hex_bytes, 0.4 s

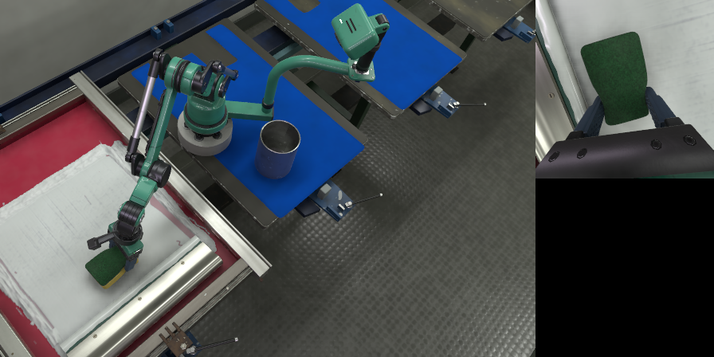R -182 1014 369, -21 97 -11, -65 -5 76, 51. Camera 1057, 12 86 50, 99 -14 0

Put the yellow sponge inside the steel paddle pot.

59081B3D795D5F9A02579
